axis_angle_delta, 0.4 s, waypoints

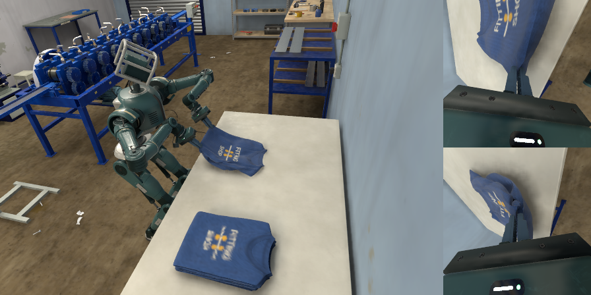R 402 -108 921, 59 27 -76, -80 1 -61, 4. L 408 94 920, 61 -9 -79, -79 0 -61, 4. Base. Camera 922 -1300 1817, -25 77 -58, 96 26 -7

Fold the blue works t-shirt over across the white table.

right position: -0.8 0.0 7.2; rotation: -0.03 1.00 0.00 8.3; gripper: 0.0
left position: -0.7 0.1 7.2; rotation: -0.02 1.00 -0.01 8.3; gripper: 0.0
base: 0.0 0.0 0.0
